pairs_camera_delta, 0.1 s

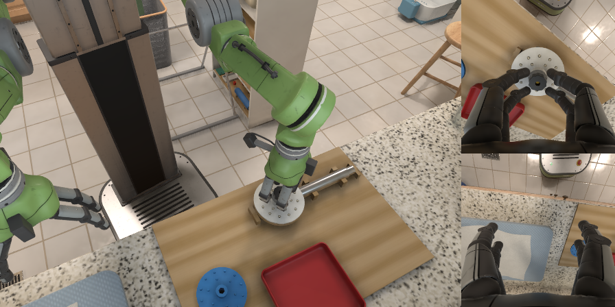R -274 132 510, -1 60 80, 83 -44 34, 126, tips 18 -74 147, 18 74 147, -18 74 147, -18 -74 147. L 105 79 688, 0 60 80, 51 -69 52, 26, tips 18 21 147, 18 -21 147, -18 -21 146, -18 21 146. Camera 1531, 1 -60 -80

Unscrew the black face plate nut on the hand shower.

R: index index_x=+0 index_y=+0 index_z=+0 middle middle_x=+0 middle_y=+0 middle_z=+0 ring ring_x=+0 ring_y=+0 ring_z=+0 | L: position x=+0 y=+0 z=+0 rotation rx=-0.2 ry=+16.6 rz=+22.2 grip=-1 thumb thumb_x=+0 thumb_y=+0 thumb_z=+0 index index_x=+0 index_y=+0 index_z=+0 middle middle_x=+0 middle_y=-1 middle_z=+0 ring ring_x=+0 ring_y=+0 ring_z=+0
